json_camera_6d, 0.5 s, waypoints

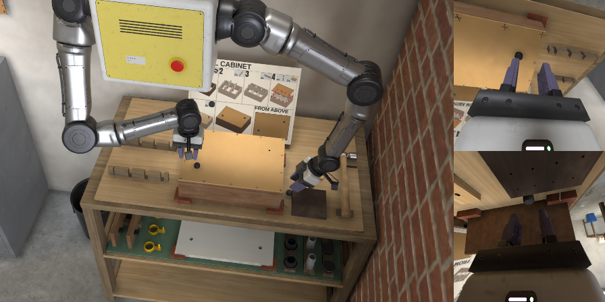R 247 114 1746, -54 53 65, -12 72 -69, 34. L -127 6 1627, -5 69 72, -99 -12 5, 36. Base. Camera 1416, 5 -69 -73
{"right": {"position": [0.247, 0.114, 1.746], "rotation": [0.830, 0.453, 0.326, -0.122, 0.717, -0.686], "gripper": 0.034}, "left": {"position": [-0.127, 0.006, 1.627], "rotation": [-0.116, 0.716, -0.689, -0.992, -0.117, 0.045], "gripper": 0.036}, "base": [0.000, 0.000, 0.000]}

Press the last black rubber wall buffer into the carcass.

{"right": {"position": [0.245, 0.115, 1.748], "rotation": [0.827, 0.456, 0.328, -0.122, 0.716, -0.687], "gripper": 0.034}, "left": {"position": [-0.129, 0.005, 1.622], "rotation": [-0.117, 0.717, -0.687, -0.992, -0.118, 0.046], "gripper": 0.036}, "base": [0.000, 0.000, 0.000]}
